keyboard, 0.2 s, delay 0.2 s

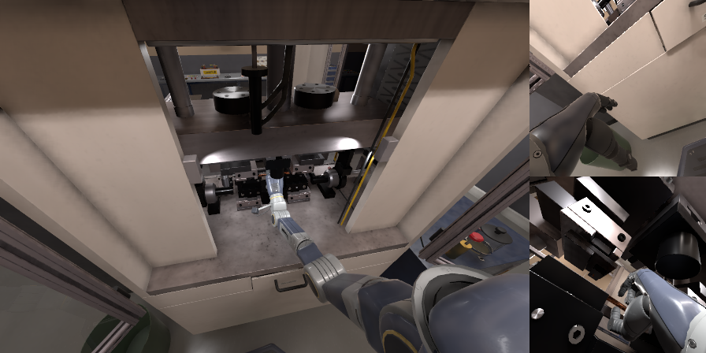R 13 544 669, -17 23 96, -4 -97 22, 11, tips 17 29 107, 18 65 108, 6 43 75, -10 40 66, -22 39 59. L -202 828 2, -6 97 23, 33 23 -92, 96, tips 15 12 123, 21 -106 124, 4 -106 125, -13 -107 122, -28 -104 102. Base. Head -15 40. Camera 1526, 0 64 76, 100 0 0

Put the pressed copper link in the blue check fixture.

R> a1 f1 w1 x7 thumb 0 1 0 index 0 -1 0
